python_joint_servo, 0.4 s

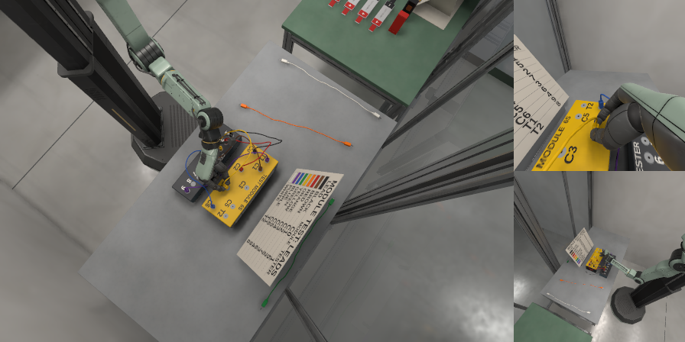R joints 53 10 88 -38 -64 104, 359 -557 134, 40 -45 -80, -74 -67 0, 1, tips 20 42 148, 22 69 150, 9 54 75, -13 52 67. Torso joints 826. Base. Camera 455 -776 1289, 3 22 -98, 99 -11 0
arm.servo_j([0.931, 0.171, 1.536, -0.667, -1.113, 1.812])
arm.gripper.move(0.001)
arm.move_thumb(0.020, 0.042, 0.148)
arm.move_index(0.022, 0.069, 0.150)
arm.move_middle(0.009, 0.054, 0.075)
arm.move_ring(-0.013, 0.052, 0.067)
torso.move(0.826)
base.move(0.000, 0.000, 0.000)

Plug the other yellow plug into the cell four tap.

arm.servo_j([0.930, 0.205, 1.513, -0.649, -1.171, 1.764])
arm.gripper.move(0.000)
arm.move_thumb(0.022, 0.060, 0.143)
arm.move_index(0.025, 0.053, 0.144)
arm.move_ring(-0.014, 0.052, 0.067)
